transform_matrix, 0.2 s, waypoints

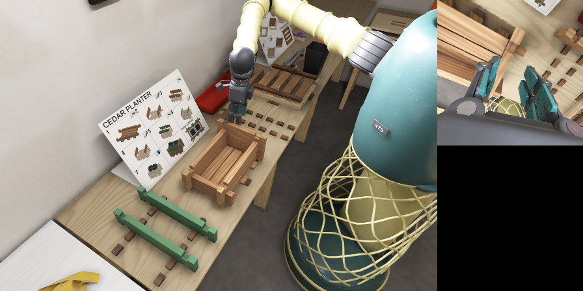R 525 -340 179, 1 -2 -100, -68 -73 0, 47. Camera 915 410 854, -27 -65 -71, -92 38 0
matrix: 0.731 -0.682 0.014 0.525 -0.682 -0.731 -0.018 -0.340 0.022 0.004 -1.000 0.179; gripper: 0.047

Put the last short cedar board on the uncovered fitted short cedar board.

matrix: 0.945 -0.327 0.007 0.519 -0.327 -0.945 -0.018 -0.415 0.013 0.015 -1.000 0.179
